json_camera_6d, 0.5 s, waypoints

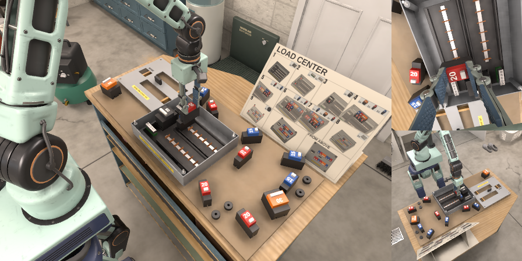R -18 -87 900, 0 66 75, -75 50 -44, 37. Base. Camera 774, -1 -66 -75
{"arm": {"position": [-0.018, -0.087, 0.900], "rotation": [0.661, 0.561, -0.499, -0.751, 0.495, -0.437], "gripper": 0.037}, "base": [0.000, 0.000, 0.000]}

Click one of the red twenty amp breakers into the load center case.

{"arm": {"position": [-0.018, -0.058, 0.934], "rotation": [0.661, 0.565, -0.495, -0.751, 0.502, -0.429], "gripper": 0.025}, "base": [0.000, 0.000, 0.000]}
